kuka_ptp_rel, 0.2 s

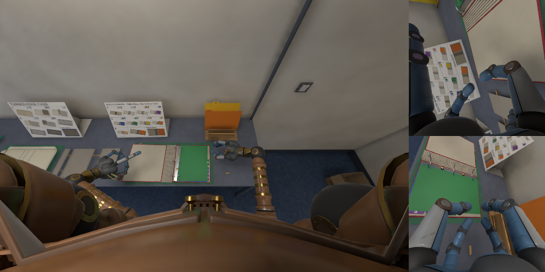R joints -11 -19 14 111 59 -73 29, 487 -77 147, 34 76 -55, 83 -52 -20, 39, tips 0 -30 178, 29 0 178, 0 29 178, -29 0 178. L joints 29 -12 32 113 52 -95 -32, 406 508 166, 65 -30 -70, -74 -44 -51, 24, tips 0 22 162, 143 0 160, 0 -22 163, -146 0 158. Torso joints 641. Base. Head 0 60. Camera 98 1 1011, 50 0 -87, 0 -100 0

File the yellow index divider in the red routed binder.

R: PTP_REL {A1 -1.22, A2 4.22, A3 1.96, A4 0.56, A5 -3.20, A6 -4.47, A7 -4.20}
R: GRIP(41.7)
R: SET_thumb({thumb_x 0.0, thumb_y -2.9, thumb_z 1.8})
R: SET_index({index_x 3.9, index_y 0.0, index_z 2.5})
R: SET_middle({middle_x 0.0, middle_y 4.7, middle_z 2.6})
R: SET_ring({ring_x -3.6, ring_y 0.0, ring_z 2.6})
L: GRIP(24.0)
